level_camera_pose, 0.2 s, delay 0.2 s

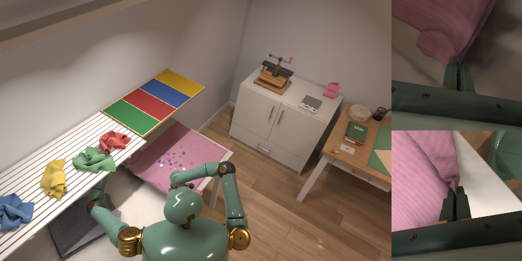R -3 1458 879, -1 100 0, 34 0 -94, 3. L -356 1456 1127, 23 81 55, -51 58 -64, 2. Base. Camera 2302, 5 70 71, 100 -8 0
R499864470499600500534500406003 L411864532523581555449558436002 B500500500

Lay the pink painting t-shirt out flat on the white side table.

L411864532523581555449558436000 B451542501
